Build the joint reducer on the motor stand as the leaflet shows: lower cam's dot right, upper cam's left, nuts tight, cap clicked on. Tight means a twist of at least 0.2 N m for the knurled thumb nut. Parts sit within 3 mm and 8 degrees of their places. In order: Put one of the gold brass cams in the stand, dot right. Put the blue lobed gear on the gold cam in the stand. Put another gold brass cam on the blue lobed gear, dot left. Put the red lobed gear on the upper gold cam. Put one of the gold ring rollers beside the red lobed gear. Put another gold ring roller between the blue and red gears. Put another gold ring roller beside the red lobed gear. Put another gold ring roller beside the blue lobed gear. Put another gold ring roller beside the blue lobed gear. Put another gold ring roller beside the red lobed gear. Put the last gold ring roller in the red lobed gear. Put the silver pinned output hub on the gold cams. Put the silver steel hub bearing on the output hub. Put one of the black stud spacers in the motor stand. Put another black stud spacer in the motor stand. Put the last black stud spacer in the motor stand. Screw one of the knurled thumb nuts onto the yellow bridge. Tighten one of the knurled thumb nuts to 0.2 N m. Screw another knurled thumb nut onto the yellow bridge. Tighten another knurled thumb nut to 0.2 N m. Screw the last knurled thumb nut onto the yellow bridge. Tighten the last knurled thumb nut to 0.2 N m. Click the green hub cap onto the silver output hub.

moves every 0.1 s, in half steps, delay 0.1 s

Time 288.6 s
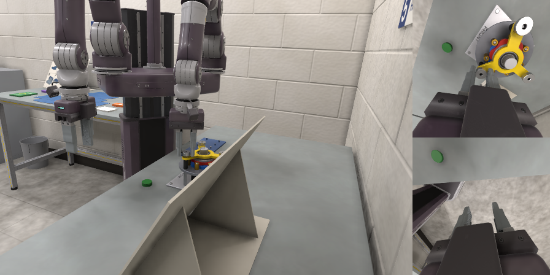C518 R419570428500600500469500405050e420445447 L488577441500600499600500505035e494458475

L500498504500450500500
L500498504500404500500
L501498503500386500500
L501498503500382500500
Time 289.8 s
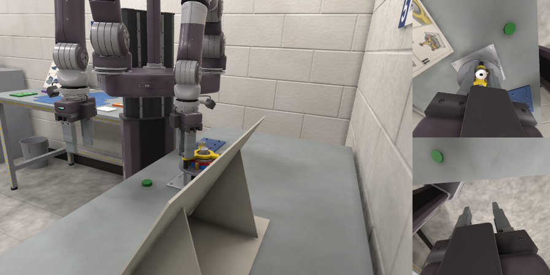C518 R419570428500600500469500405050e420445447 L488577442500600500440500580031e494458475

L499498502500382500500
L501498503500382500500
L501498503500384500500
L502498501500384500500
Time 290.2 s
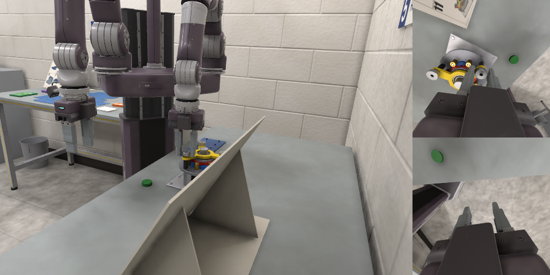C518 R419570428500600500469500405050e420445447 L488577442500600500400500491031e494458475

L501498503498382499500
L501498503498382499500
L501498503500382500500
L501498503500382500500
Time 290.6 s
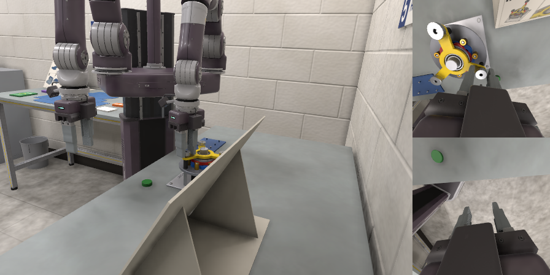C518 R419570428500600500469500405050e420445447 L488577442500600500436500423031e494458475

L501498503500382500500
L499498502498382499500
L501498503498382499500
L501498503500384500500
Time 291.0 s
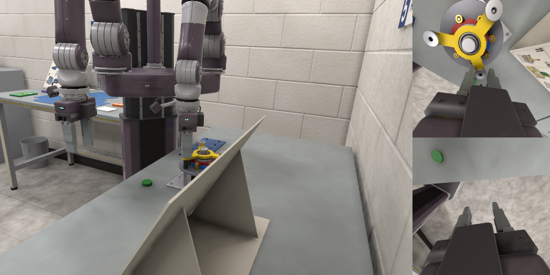C518 R419570428500600500469500405050e420445447 L488577442500600500521500402031e494458475

L501498503500384500500
L501498503498390499500
L501498503498432499500
L499498502500476500469
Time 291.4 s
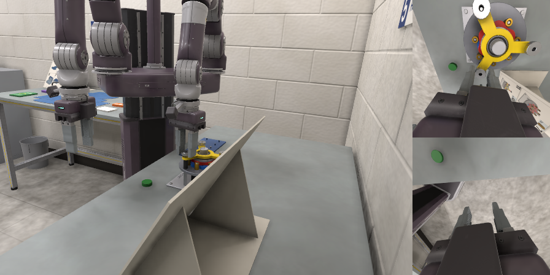C518 R419570428500600500469500405050e420445447 L488576442500600500591500459031e494458475

hold
L501500503
hold
L502500501500510500500
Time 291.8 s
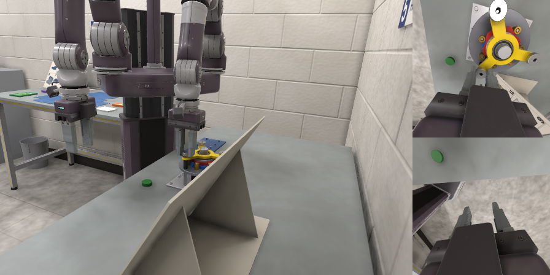C518 R419570428500600500469500405050e420445447 L488576442500600500593500463025e494458475

L502500501500552500500
L502500501500594500500
L502500501499614502500
L502500501499620502500
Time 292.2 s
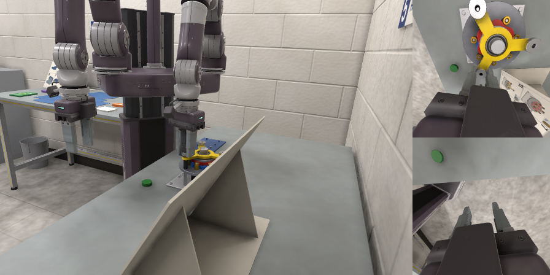C518 R419570428500600500469500405050e420445447 L488576442500600500565500424025e494458475

L502500501500620500500
L502500501500620500500
L502500501500618500500
L502500501500618500500
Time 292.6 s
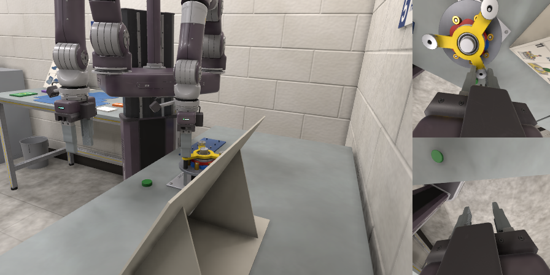C518 R419570428500600500469500405050e420445447 L488577442500600500481500402025e494459475

L502500501500620500500
Re499500502 L502500501500620500500e499498493
L502500501500620500500
L502500501502620501500
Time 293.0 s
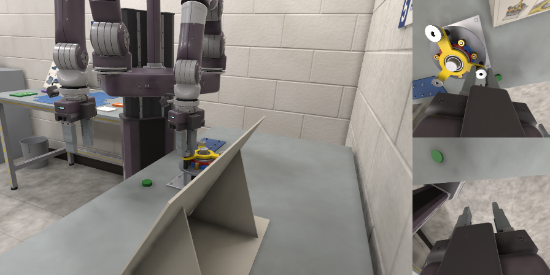C518 R419570428500600500469501405050e420445447 L488577442500600499411500454025e494458475

L502500501502620501500
L502500501499618502500
L502500501499618502500
L502500501500620500500
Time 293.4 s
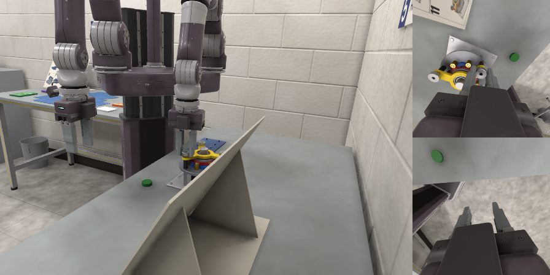C518 R419570428500600500469500405050e420445447 L488577442500600500409500541025e494458475

L502500501500620500500
L502500501500620500500
L502498501499620502500
L502498501499620502500
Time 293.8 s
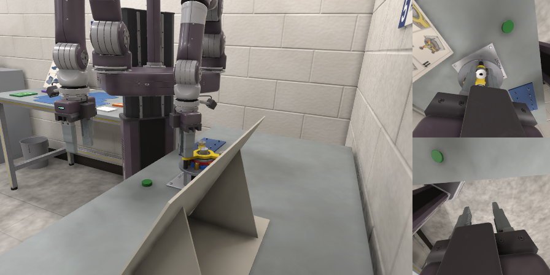C518 R419570428500600500469500405050e420445447 L488577442500600500465500594025e494458475

L502498501500618500500
L502498501498618499500
L502498501500618500500
L502498501500618500500
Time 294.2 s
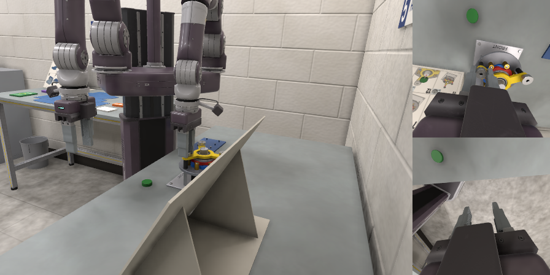C518 R419570428500600500469500405050e420445447 L488577442500600500551500586025e494458475

L502498501499618502500
L502498501499610502500
L502498501497568501500
L502498501497524501500
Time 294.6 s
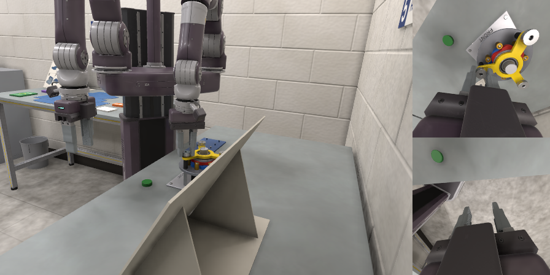C518 R419570428500600500469500405050e420445447 L488577442500600500600500509025e494458475

hold
hold
L502498501500498500510
L502498501500498500506
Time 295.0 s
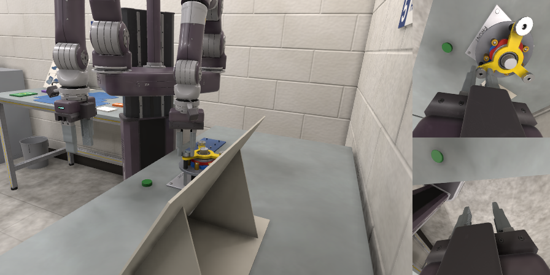C518 R419570428500600500469500405050e420445447 L488577442500600500600500504025e494458475

hold
hold
L500498504500492500500
L500498504500450500500
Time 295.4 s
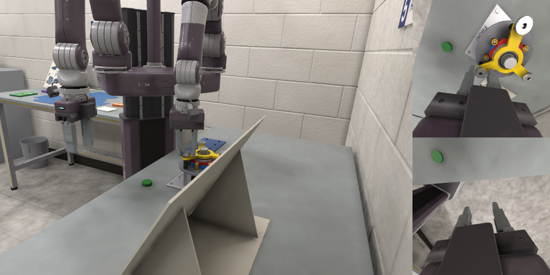C518 R419570428500600500469500405050e420445447 L488577441500600500600500506031e494458475

L501500503500406500500
L501500503500386500500
L501498503500382500500
L501498503498382499500
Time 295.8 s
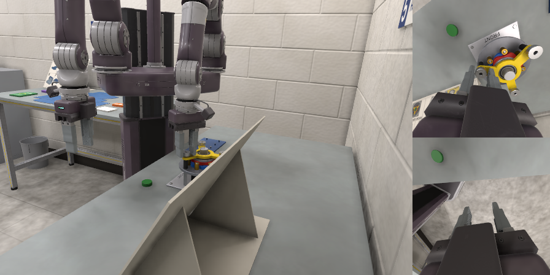C518 R419570428500600500469500405050e420445447 L488577442500600500573500569031e494458475

L501498503501382498500
L501498503500382500500
L501498503500382500500
L501498503500384500500
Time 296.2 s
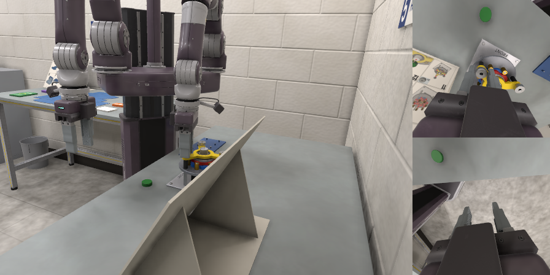C518 R419570428500600500469500405050e420445447 L488577442500600500502500600031e494458475

L501498503500384500500
L501498503500382500500
L501498503501382498500
L499498502500382500500
